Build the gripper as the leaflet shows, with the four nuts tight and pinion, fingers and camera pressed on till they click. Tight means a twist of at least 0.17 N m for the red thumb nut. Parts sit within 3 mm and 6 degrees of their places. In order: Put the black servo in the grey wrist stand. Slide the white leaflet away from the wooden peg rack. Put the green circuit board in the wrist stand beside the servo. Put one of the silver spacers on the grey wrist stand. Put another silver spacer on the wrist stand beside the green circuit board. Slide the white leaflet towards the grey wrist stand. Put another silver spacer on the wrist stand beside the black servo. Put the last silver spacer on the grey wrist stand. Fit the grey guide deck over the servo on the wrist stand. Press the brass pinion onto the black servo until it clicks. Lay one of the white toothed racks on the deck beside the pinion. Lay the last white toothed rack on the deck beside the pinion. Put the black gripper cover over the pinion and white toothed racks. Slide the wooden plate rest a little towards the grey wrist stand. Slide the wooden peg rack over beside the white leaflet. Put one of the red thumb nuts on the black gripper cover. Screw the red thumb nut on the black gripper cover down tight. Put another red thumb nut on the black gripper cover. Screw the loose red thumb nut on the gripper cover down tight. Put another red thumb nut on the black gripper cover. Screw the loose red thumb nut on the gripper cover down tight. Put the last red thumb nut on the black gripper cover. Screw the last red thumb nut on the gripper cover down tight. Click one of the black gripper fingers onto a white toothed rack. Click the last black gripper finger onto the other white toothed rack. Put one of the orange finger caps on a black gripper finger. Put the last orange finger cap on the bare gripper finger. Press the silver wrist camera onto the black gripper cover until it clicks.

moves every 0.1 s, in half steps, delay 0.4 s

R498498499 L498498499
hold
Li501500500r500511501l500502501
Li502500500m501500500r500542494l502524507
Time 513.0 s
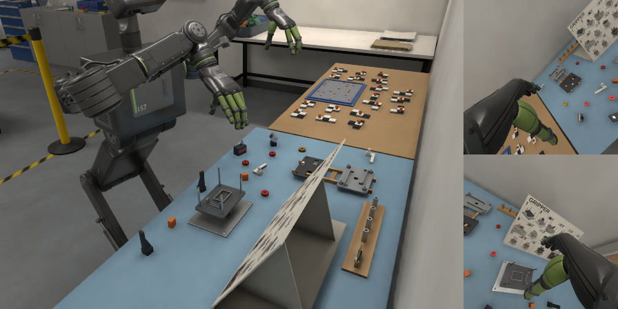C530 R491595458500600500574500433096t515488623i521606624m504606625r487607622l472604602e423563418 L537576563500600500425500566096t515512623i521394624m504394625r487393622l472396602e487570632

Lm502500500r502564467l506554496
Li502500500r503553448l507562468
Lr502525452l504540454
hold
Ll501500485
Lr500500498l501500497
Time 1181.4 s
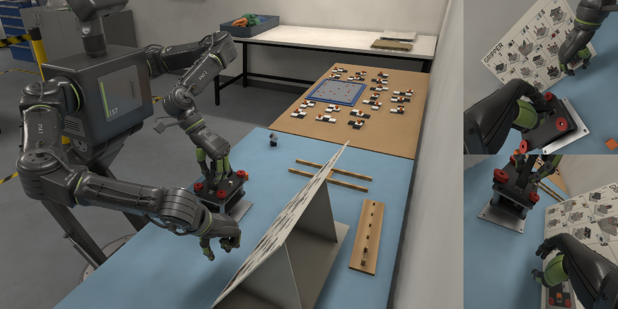C530 R486655396501600500573499568030t515525624i524569625m507569625r490540566l479539560e398597395 L482632440502600499413502549009t516468625i524443625m507445625r490457556l478458551e484566524

L497522503
L497522503
Lt501485496i499505498m499506498
hold
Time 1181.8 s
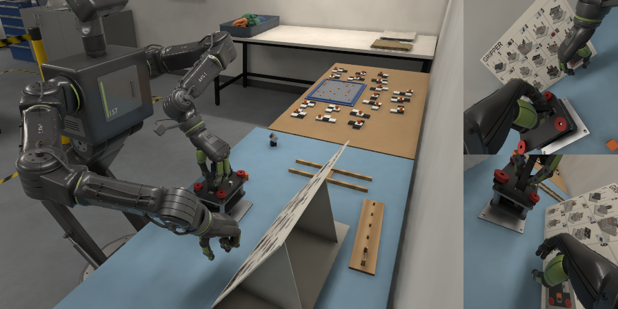C530 R486655397501600500573499568030t515525624i524569625m507569625r490540566l479539560e398597395 L482633440503600498413503549009t515468624i524443625m507445625r490457556l478458551e484566523

hold
L497514503
L497508503
L499502504
L499498504
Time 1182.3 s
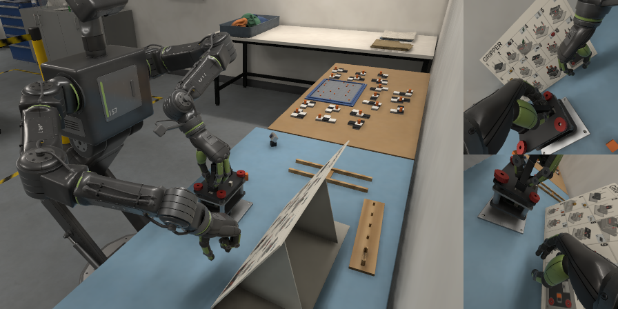C530 R486655397501600500573499568030t515525624i524569625m507569625r490540566l479539560e398597395 L482634440503600498413503549009t515469624i523444625m506445624r490457556l478458551e484566523

L499496504
L499494504
hold
hold
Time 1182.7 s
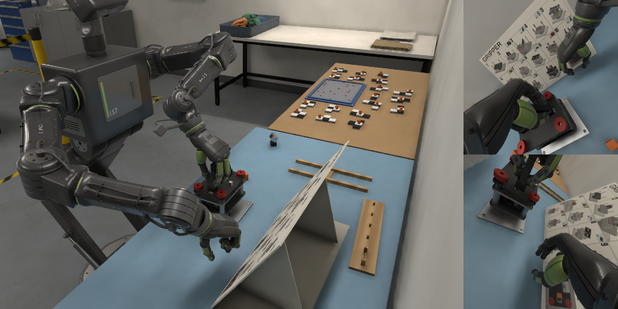C530 R486655396501600500573499568030t515525624i524569625m507569625r490540566l479539560e398597395 L482633440502600499413502549009t515468625i523443625m506445625r490457556l478458551e484566523

hold
hold
hold
L499496504
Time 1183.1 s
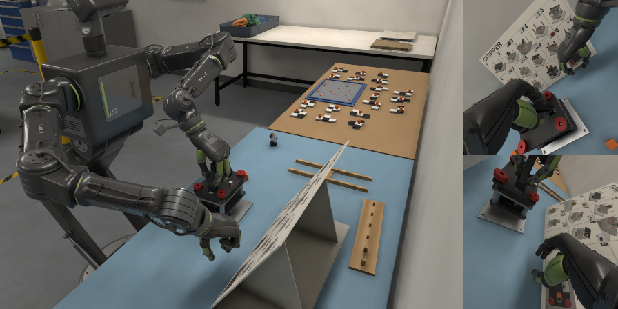C530 R486655396501600500573499568030t515525624i524569625m507569625r490540566l479539560e398597395 L482633440502600499413502549009t516468625i523443625m506444625r490457556l478458551e484566524

hold
Lt500487496m499508496
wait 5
L501500504
L501506504
L499512504
L497518503
L497522503
L497526503
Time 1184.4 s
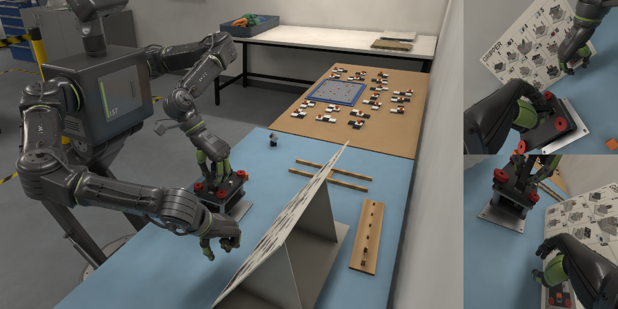C530 R486655396501600500573499568030t515525624i524569625m507569625r490540566l479539560e398597395 L482634440502600498413503549009t515468625i523443625m505445625r490457556l478458551e485566524

Lt501485496m500506499
hold
hold
L497518503
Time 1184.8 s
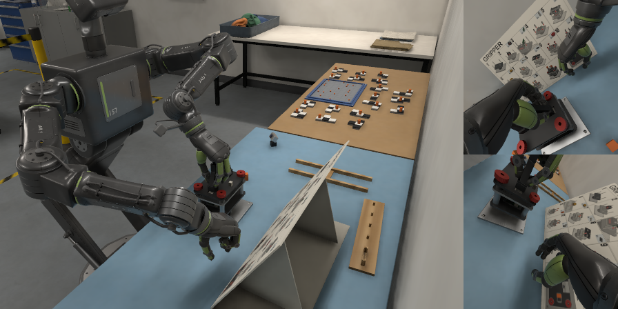C530 R486655397501600500573499568030t515525624i524569625m507569625r490540566l479539560e398597395 L482634440503600498413504549009t515469624i523444625m505445624r490457556l478458551e485567523

L497510503
L497504503e498494499
L496498505
L497496503
L497494503
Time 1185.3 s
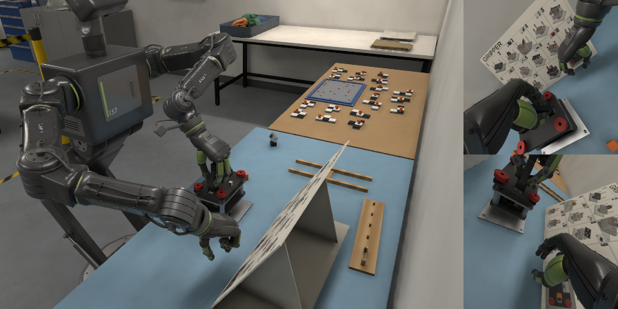C530 R486655397501600500573499568030t515525624i524569625m507569625r490540566l479539560e399598395 L482634440502600498413503549009t515469625i523444625m505445624r490457556l478458551e485567523

R499496504
L499496504
Lt501486496m500507497
hold
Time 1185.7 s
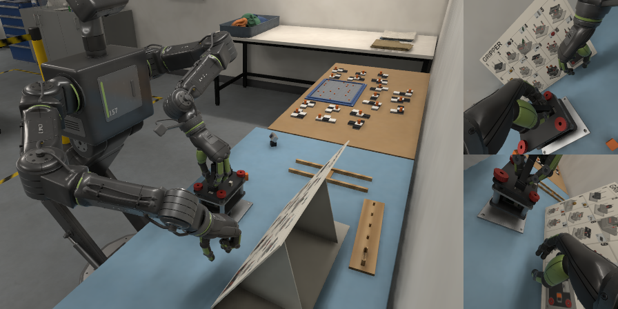C530 R486655396501600500573499568030t515525624i524569625m507569625r490540566l479539560e398597395 L482633440502600499413502549009t515468625i523443625m506445625r490457556l478458551e484565523

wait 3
Lm500508496
hold
hold
L499500504
L499504504
L499510504
L499514504
L499520504
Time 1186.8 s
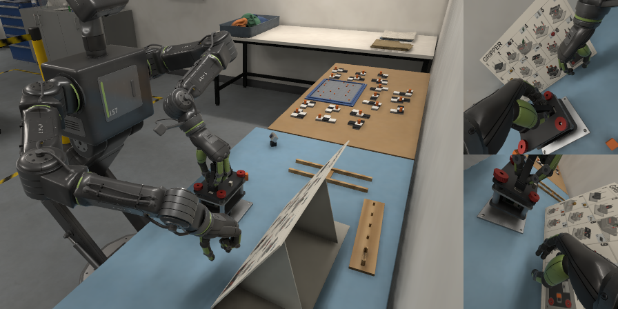C530 R486655396501600500573499568030t515525624i524569625m507569625r490540566l479539560e398597395 L482633440502600499413503549009t516468625i523443625m507445625r490457556l478458551e484565524

L499524504
L499528504m499506498
L499532504
hold
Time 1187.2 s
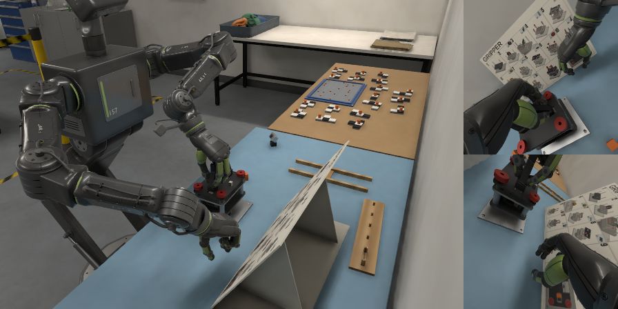C530 R486655397501600500573499568030t515525624i524569625m507569625r490540566l479539560e398597395 L482634440503600498413503549009t516469625i523444625m506445624r490457556l478458551e484566524

hold
L498526506
L498520506
L498514506
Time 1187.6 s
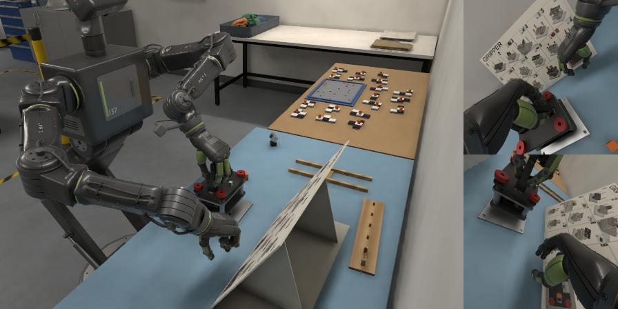C530 R486655397501600500573499568030t515525624i524569625m507569625r490540566l479539560e399597395 L482634440503600498413504549009t515469625i523444625m506446623r490457556l478458551e485567523

L498506506
L498502506
L499498504
L499494504
L499494504
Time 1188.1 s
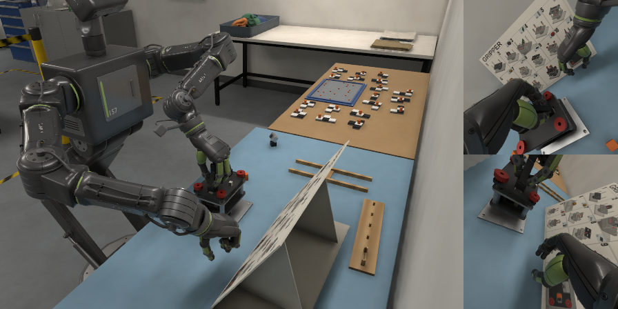C530 R486655397501600500573499568030t515525624i524569625m507569625r490540566l479539560e399597395 L482634440502600498413503549009t515469625i523444625m506445624r490457556l478458551e485566523

hold
L499496504
hold
hold
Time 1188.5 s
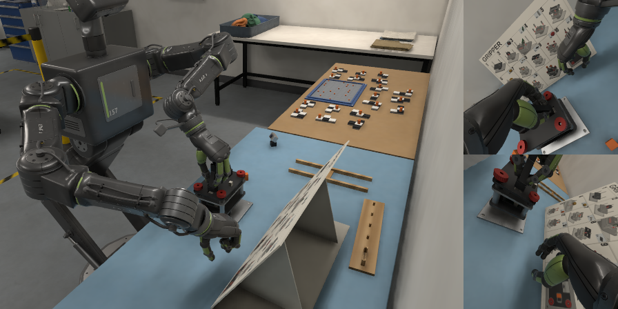C530 R486655396501600500573499568030t515525624i524569625m507569625r490540566l479539560e398597395 L482633440502600499413502549009t515468625i523443625m506445625r490457556l478458551e485566524

hold
hold
Lm500508497
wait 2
Lt500493498i499503499m500504498
Lt499500500i500499500m499500500
Lt500502500i500498500m499498500
Lt500504500i500496500m499495500
Lt500506499i500492500m500489499r500501502l500501501
Lt500504499r500503503l501502505
Lt499501499m501494500r500502506l500501503
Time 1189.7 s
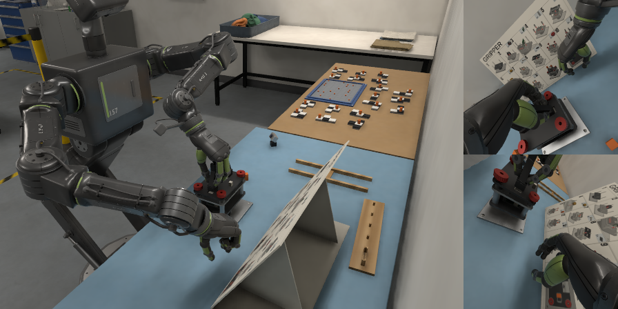C530 R486655396501600500573499568030t515525624i524569625m507569625r490540566l479539560e398597395 L482633440502600499413502549012t516470625i523442625m506444625r490457556l478458551e485566524

Lr500501504l501502505
R493494508500502500500t500503500i500499500m500498499 L499490504t500498500l500500503
R483488520500506500500t501507499i499497500m500496499r500500498l500500498 L499474504r500500502
R470482535499518502500t500502500i500499500m500498500r500501500l500500499 L499458504r500500502l500500502e494476505
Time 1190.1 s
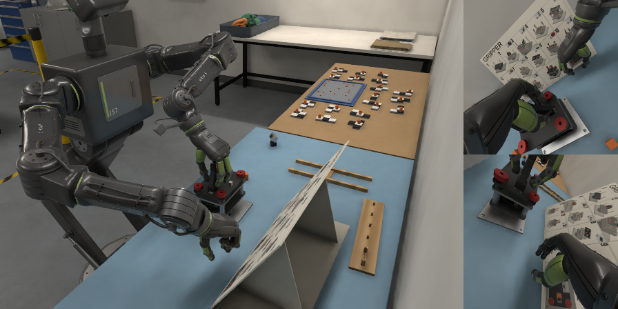C530 R486655396501600500573499568030t515525624i524569625m507569625r490540566l479539560e398597395 L482633440502600499413502549025t515475624i523435625m506434625r490460559l478459554e485566524

R458480546499534502500t500506499i500497499m500497499r500500499l500500499 L499448502r500500502e492470506
R450480553500546500500t500497501i500501500m500502501r500500501l500500501e426464477 L497444501r500500502
R448482557500552500500t500497501 L499448504r500500502l501500501
R450484560500552500500i500501501 L503454505r500500502
